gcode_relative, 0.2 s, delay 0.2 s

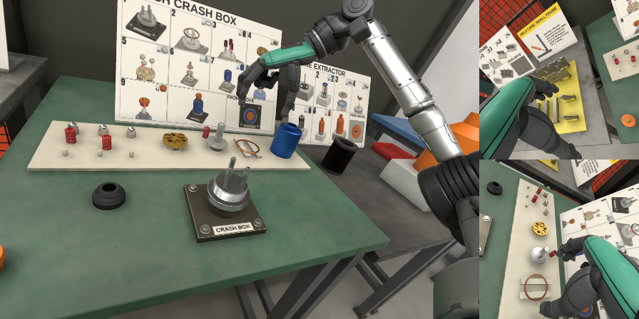R 558 -432 129, 0 0 -100, 69 72 0, 78, tips 15 0 124, 24 93 125, 6 93 125, -10 40 66, -21 39 59. L 470 83 285, 0 0 -100, -100 0 0, 96, tips 15 12 123, 21 -106 124, 4 -106 125, -13 -107 122, -28 -104 102. Base. Head -42 14. Camera 255 -63 268, 56 -65 -51, -61 -74 27

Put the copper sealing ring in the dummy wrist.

T1 G91 G1 X1.3 Y-0.9 Z-1.7 A0.2 B0.0 C0.4 S78.2
